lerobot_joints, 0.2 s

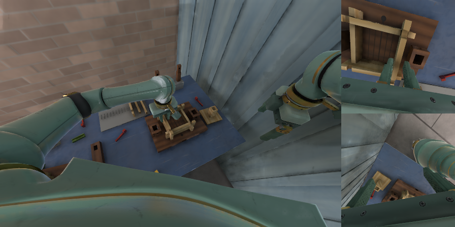R joints 59 61 -48 128 134 -137 32, 363 -279 262, 0 0 -100, -98 17 0, 110. L joints 59 27 -73 108 102 -122 150, 397 90 129, 0 0 -100, -57 82 0, 23. Torso joints 391. Base. Camera 118 12 614, 54 9 -84, 17 -99 0
{"right_j1.pos": 58.8, "right_j2.pos": 61.0, "right_j3.pos": -48.0, "right_j4.pos": 128.3, "right_j5.pos": 134.1, "right_j6.pos": -136.8, "right_j7.pos": 31.5, "right_grip.pos": 100, "left_j1.pos": 59.1, "left_j2.pos": 26.9, "left_j3.pos": -72.7, "left_j4.pos": 107.7, "left_j5.pos": 101.6, "left_j6.pos": -122.0, "left_j7.pos": 150.2, "left_grip.pos": 21, "t1.pos": 390.6, "forward.pos": 0.0, "left.pos": 0.0, "turn_left.pos": 0.0}

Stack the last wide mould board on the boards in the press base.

{"right_j1.pos": 58.9, "right_j2.pos": 60.9, "right_j3.pos": -48.1, "right_j4.pos": 128.3, "right_j5.pos": 134.2, "right_j6.pos": -136.9, "right_j7.pos": 31.6, "right_grip.pos": 100, "left_j1.pos": 62.3, "left_j2.pos": 30.2, "left_j3.pos": -71.8, "left_j4.pos": 109.1, "left_j5.pos": 106.3, "left_j6.pos": -123.0, "left_j7.pos": 149.5, "left_grip.pos": 21, "t1.pos": 390.6, "forward.pos": 0.2, "left.pos": 0.0, "turn_left.pos": 0.0}
